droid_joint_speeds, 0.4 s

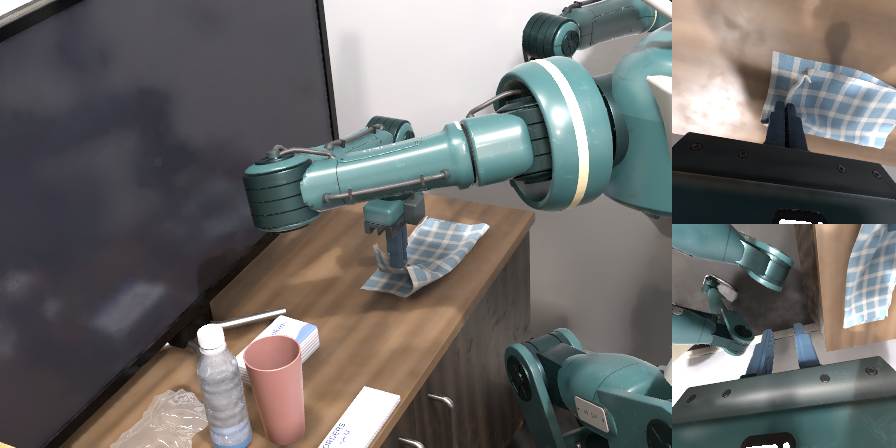R joints 90 -8 -83 107 92 -96 160, 249 112 695, 0 0 -100, 72 70 0, 26. L joints 63 78 -82 124 74 -78 92, 339 327 555, 0 0 -100, 70 -72 0, 2. Torso joints 92. Camera -954 711 1421, 84 -19 -51, -28 -95 -11

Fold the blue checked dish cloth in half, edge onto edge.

[0.00, 0.00, 0.00, 0.00, 0.00, 0.00, 0.00, 0.76, -0.17, 0.01, -0.07, -0.11, -0.13, 0.31, -0.07, 0.82, 0.000]
